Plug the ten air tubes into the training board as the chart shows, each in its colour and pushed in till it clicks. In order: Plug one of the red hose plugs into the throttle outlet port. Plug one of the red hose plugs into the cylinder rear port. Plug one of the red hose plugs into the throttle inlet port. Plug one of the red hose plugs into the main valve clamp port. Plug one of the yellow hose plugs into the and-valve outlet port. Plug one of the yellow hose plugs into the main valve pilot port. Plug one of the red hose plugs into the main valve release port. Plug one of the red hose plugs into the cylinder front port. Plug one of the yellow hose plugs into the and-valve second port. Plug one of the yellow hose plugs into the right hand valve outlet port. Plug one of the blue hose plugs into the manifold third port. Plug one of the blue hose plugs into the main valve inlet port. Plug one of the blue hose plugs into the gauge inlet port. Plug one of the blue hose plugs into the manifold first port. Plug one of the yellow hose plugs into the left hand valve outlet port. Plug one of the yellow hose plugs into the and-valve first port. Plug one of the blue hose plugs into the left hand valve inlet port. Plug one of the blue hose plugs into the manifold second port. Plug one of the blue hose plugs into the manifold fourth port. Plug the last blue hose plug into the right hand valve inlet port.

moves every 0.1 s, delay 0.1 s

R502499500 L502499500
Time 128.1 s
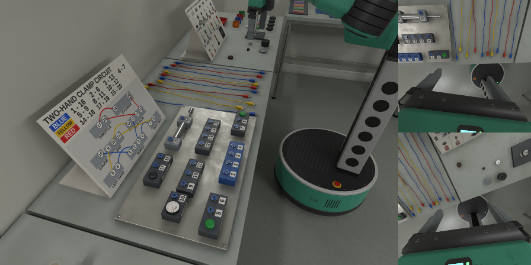C540 R578584602500600500548500588110e636554670 L555588495500600500548500588110e605546418

B501502501
B502509503
B504519505
B506528508
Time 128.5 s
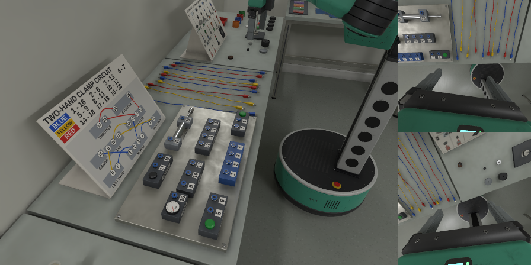C540 R576584599500600500548500588110e632554667 L553587492500600500548500588110e604546414

B508537511
B510545513
B512552515
B513557517
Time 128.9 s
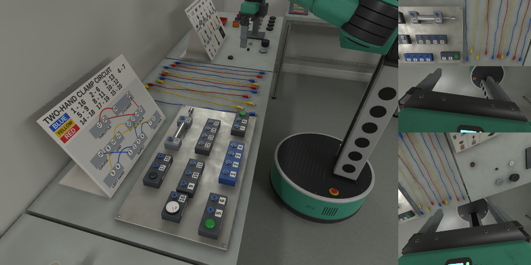C540 R562584580500600500544500590110e616554651 L543588472500600500544500590110e597546397

B513562519
R501499500 B514565519
B514568520
B515569520
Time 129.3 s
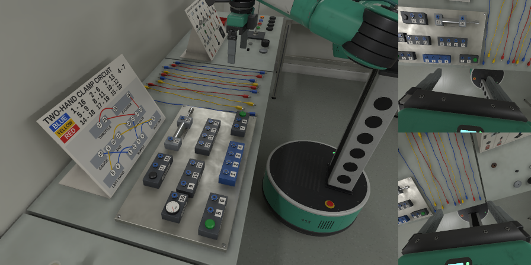C540 R542584551500600500539500592110e593554625 L529588442500600500539500592110e587546370

B515568520
B514566520
B513562519
B512558517
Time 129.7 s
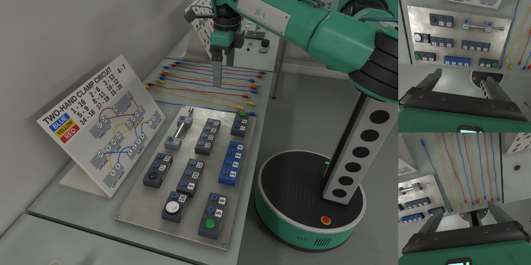C540 R524584520500600500534500594110e571554597 L517588411500600500534500594110e580546343

B511552515
B510545514
B509537511
B507528508
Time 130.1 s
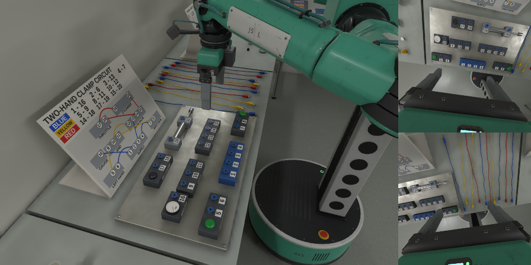C540 R512584498500600500530500595110e556554577 L510588388500600500530500595110e575546323

B504519506
B502509503
hold
hold
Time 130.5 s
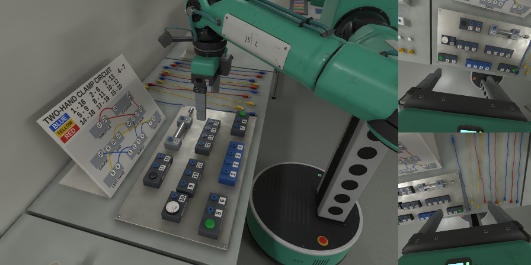C540 R510584492500600500529500596110e552554572 L508588383500600500529500596110e574546318

hold
hold
hold
hold
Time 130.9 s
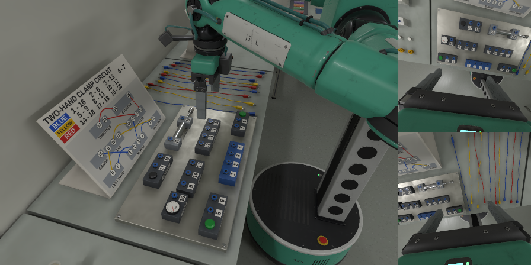C540 R509584492500600500529500596110e552554572 L508588383500600500529500596110e574546318

hold
hold
R502500500
R502501498498500499500
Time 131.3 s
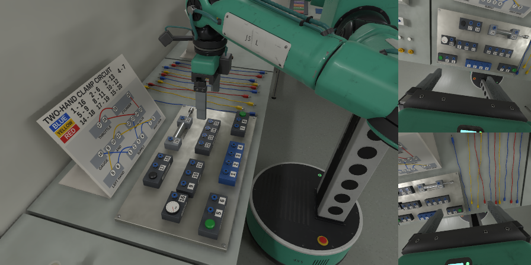C540 R510584493500600500529500596110e552554572 L508588383500600500529500596110e574546318

R502502495495500499500e500502501
R502504492492500498500e501501503
R503505488490501497500e502502504
R504507484487502495500e502505505
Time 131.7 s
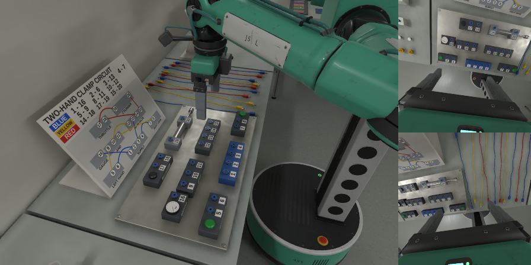C540 R510586489503599490530508595110e553554573 L508588383500600500529500596110e574546318

R504506481484502495500e503505507
R504504479481503494500e504505509
R504503477478505493500e505507511
R501499475475508492500e505508511
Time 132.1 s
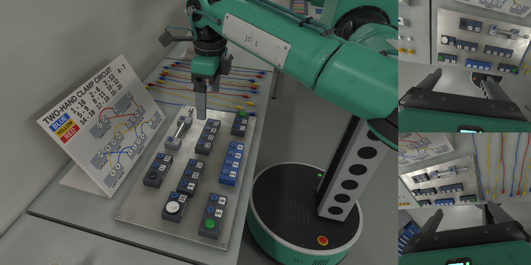C540 R511588480511593465536530588110e554556577 L508588383500600500529500596110e574546318

R498495474473510492500e506509512
R493491476472513491500e507509513
R488486479471516490500e507509513
R481483484470519490500e508509514
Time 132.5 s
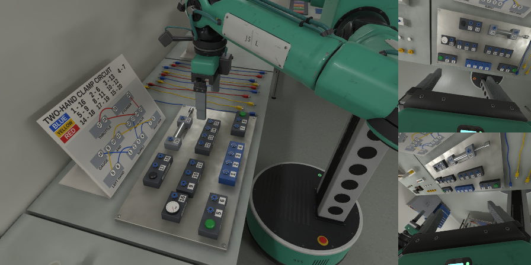C540 R508585470512570430556554563110e557559582 L508588383500600500529500596110e574546318

R473481490470522490500e509511515
R464481498470526489500e509512515 Le499496501
R456481508471529488500e510511516
R449486520473532487500e511511516
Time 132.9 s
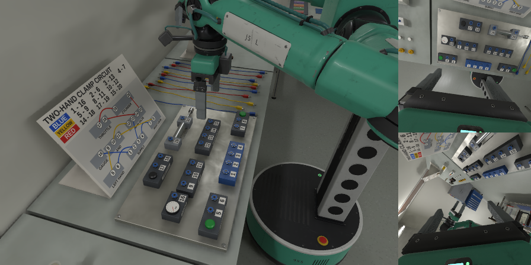C540 R493578468490535407579560514110e561563588 L508588383500600500529500596110e574546318

R444492533475534487500e511511515
R442501545477536486500e512513515
R442509557479538485500e512511515
R445519567482539485500e512510514
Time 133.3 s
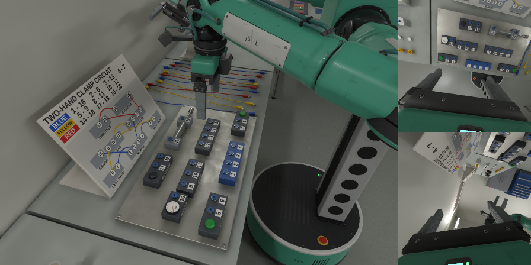C540 R469577485449511415581538456110e566566595 L508588383500600500529500596110e574546318

R451530575485539484500
R459536581488539483500
R470547584490538483500e512508512
R481549584493537483500e512509511
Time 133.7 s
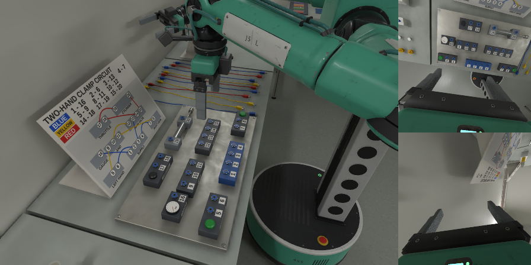C540 R451592517414515451550509414110e571570601 L508588383500600500529500596110e574546318

R492552582495535482500e511509510
R502552577497532482500e511506509
R511551571498529483500
R516546564499526484500
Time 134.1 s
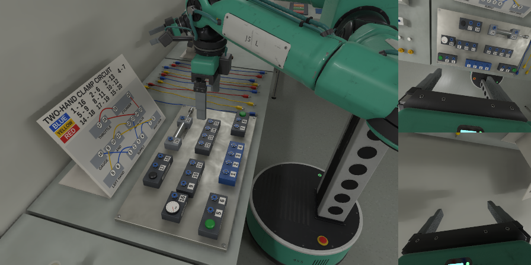C540 R450614549407536492507497400110e576573605 L508588383500600500529500596110e574546318

R520544556499523485500
R521536547500520487500
R522530539500517489500
R519522530501513491500
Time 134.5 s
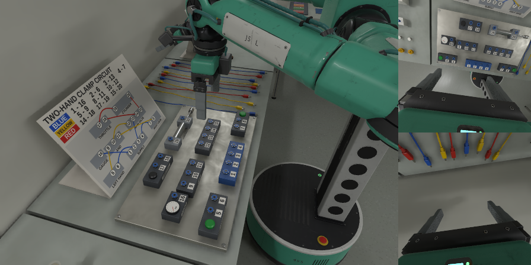C540 R458630569417553518478497403110e579574608 L508588383500600500529500596110e574546318

R516516522501509493500
R511510514500506495500
R506505507
R502501502500501499500
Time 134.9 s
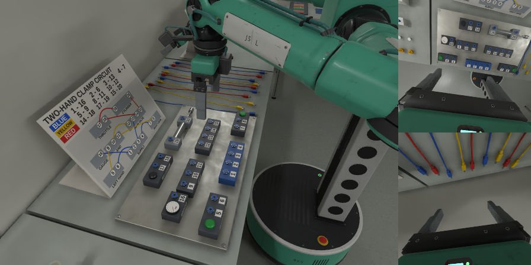C540 R463635575423559525469500405110e580574608 L508588383500600500529500596110e574546318

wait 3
L502499500
hold
R502498501
hold
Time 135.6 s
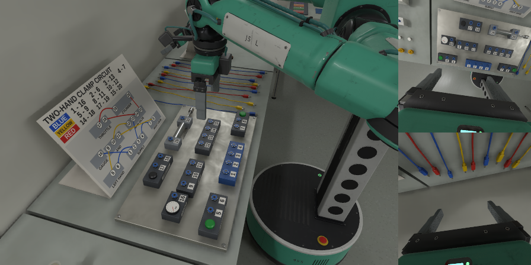C540 R463635575423559526468500405110e580574608 L508588383500600500529500596110e574546318

R502498501
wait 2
R501499500
L502500500
L502503500502499499500
L502507500504497498500
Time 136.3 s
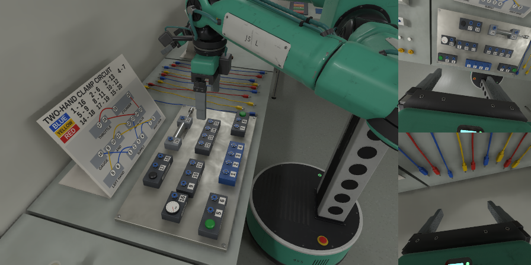C540 R463635575423559526468500405110e580574608 L508588383500600500529500596110e574548318

L502511500505496496500e499509499
L502515502506496495500e499510499
L502518504508495494500e499515499
L502522506510494493500e497525499
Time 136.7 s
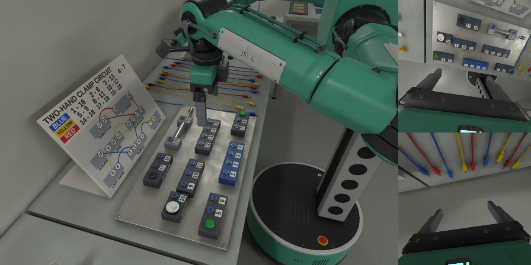C540 R463635575423559526468500405110e580574608 L508594384506599509524490597110e573555317

L503526509510494492500e496529500
L503529513511494490500e493535501
L504533518512494488500e491541504
L503534525513495488500e487545508
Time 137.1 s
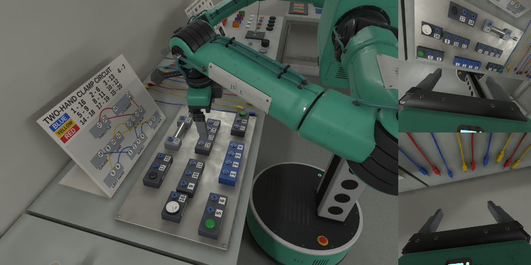C540 R463635575423559526468500405110e580573608 L508605388518595525512472595110e571568318

L504536533514496487500e484551512
L503535540513497485500e479553518
L504533547513498484500e475551523
L505532555512500484500e472548529
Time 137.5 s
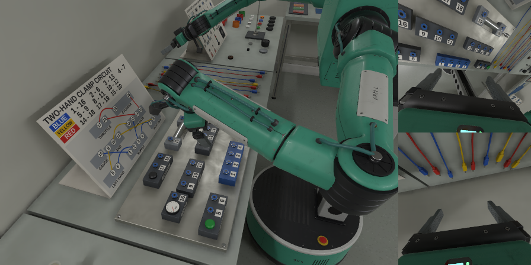C540 R463634575423559526468500405110e580574608 L509620402535583544499453589110e563588324

L508529562511502483500e469546534
L510525568509504483500e465541540
L514522572507505483500e463537545
L517518575505507484500e462531550
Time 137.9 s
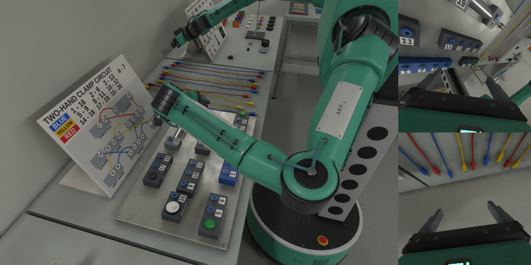C540 R463635575423559526468500405110e581574608 L512633429555564553489442581110e549605340

L521514576503509485500e461525555
L524510576500511487500e460518559
L528507574498512489500e461511561
L531505570496512490500e463505563
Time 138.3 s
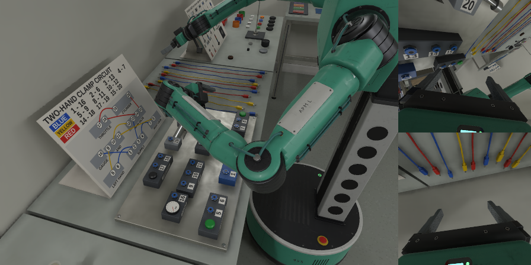C540 R463635575423559526468500405110e581574609 L521638460575549545489443581110e533613364

L533504565493512492500e466498564
L534503559491513494500e469492565
L535503553490513497500e473487564
L534505546489512499500e477483562
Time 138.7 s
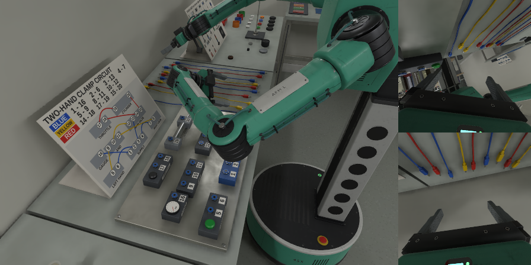C540 R463635576423559526468500405110e581574609 L534641487587544524499453588110e520611390

L532505540488511501500e481480560
L529506533488510503500e485478557
L526506527488509504500e489476553
L522507522488508505500e492475549
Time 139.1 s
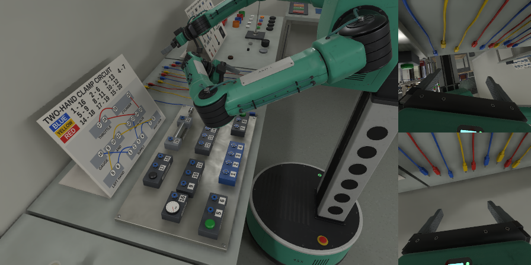C540 R463635576423559525468500405110e581574609 L547643503588547502514469594110e513601413

L519507518489507506500e495476545
L515507514490507507500e497478540
L512507510491506507500e499479535
L509506507492504506500e501482530
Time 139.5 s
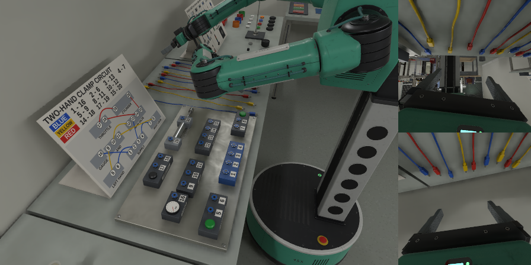C540 R463635576423559525468500405110e581574609 L554647511583553485526486596110e512592430

L506505505493503506500e502484525
L505504503495503505500e502487520
L503503502496502504500e502491516
L502501501498501503500e502494510
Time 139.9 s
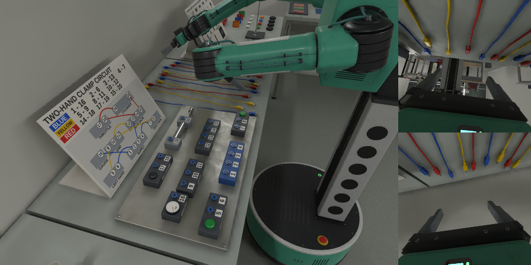C540 R463635576423559525468500405110e581574609 L556649513578558476531498595110e512586439

hold
L501499499500500501500
hold
L500499499500500500500
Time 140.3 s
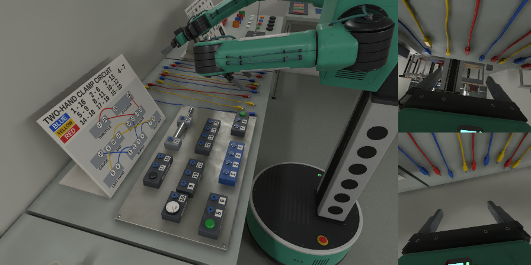C540 R463635576423559525468500405110e581574609 L557649513577559474532500595110e512585440

hold
L501501499500499500460
L502504499500497500460
L502508498500497500460
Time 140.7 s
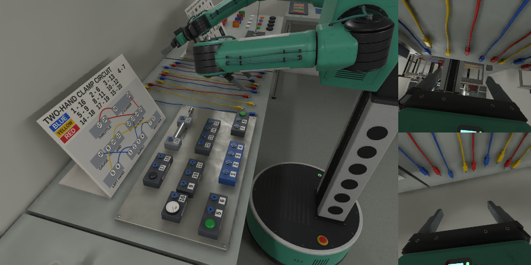C540 R463635576423559525468500405110e581574609 L557650514577559475530500595089e512586439

L502512497500498500460
L502515497500499500460
L502517497500500500476
L502518498
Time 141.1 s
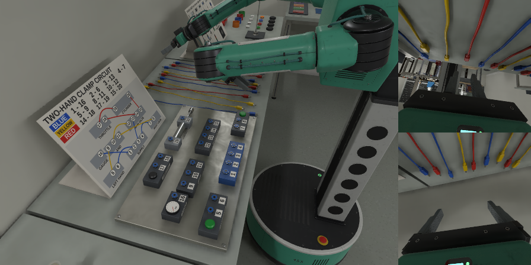C540 R463635576423559525468500405110e581574609 L557656513578558477528500596026e513590439

L502518498
L501516499
L500514499e503507505
L501511499e503505504
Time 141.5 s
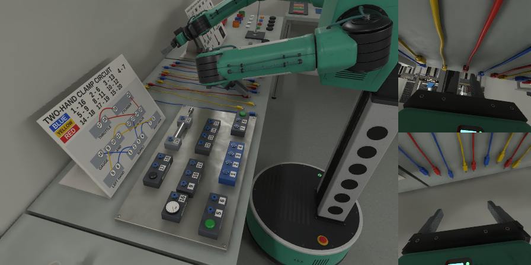C540 R463635576423559525468500405110e581574609 L557664513578558476529500596026e515594440

L501507499e502504503
L501504499
hold
hold
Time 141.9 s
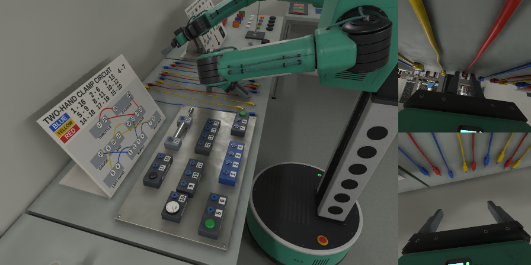C540 R463635576423559525468500405110e581574609 L557666513578558477529500596026e515595441

hold
L500500499500500500474
hold
hold
hold
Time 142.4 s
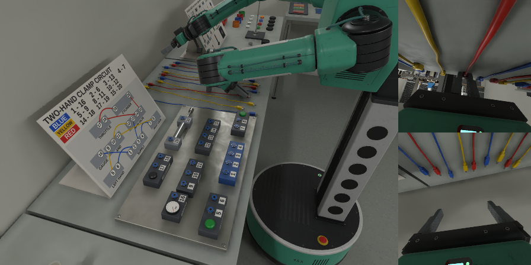C540 R463635576423559525468500405110e581574609 L557666513578558477529500596012e515595441

hold
hold
L498492498502500503500
L494483498503501506500
L488474498505502509500
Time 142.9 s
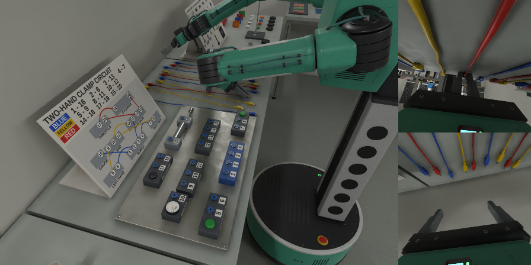C540 R463635576423559525468500405110e581574609 L557664513576561478529499596012e514592439

L485473498507503512500
L482477497508504514500e490467491
L481484496508504514500e492469492
L480487496508504514500
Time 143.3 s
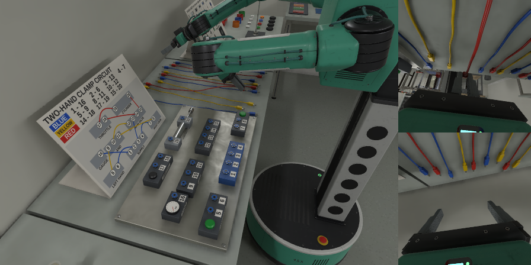C540 R463635576423559525468500405110e581574609 L550655512563575481534496594012e510578435

L481488496508504515500
L481488495508503515500
L480489494509503515500
L479489492509504515500
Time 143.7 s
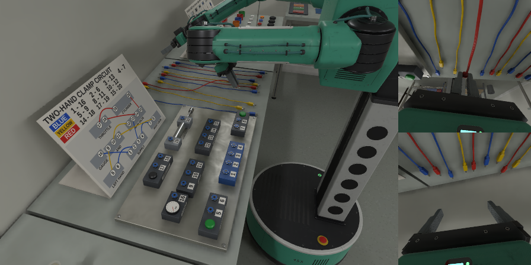C540 R463635576423559525468500405110e581574609 L542650511545588488539493592012e508568429

L478490491508504515500
L478491491508504515500
R500499498500500500495 L479493491508503515500e499479484
R498501493 L479493490508503515500
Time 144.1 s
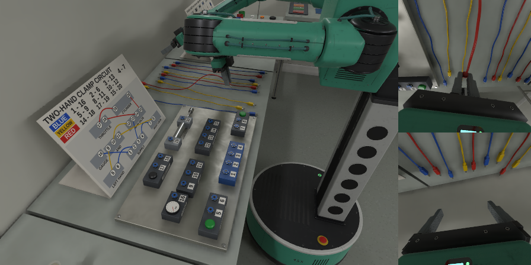C540 R463635576423559525468500405108e581574609 L532646507524597497547491588012e507559422

R494505487500500500490 L479493489508504515500
R489509480 L479493487509504515500
R486512475500499500490 L479493485509504515500
R484513471 L479493484508503515500
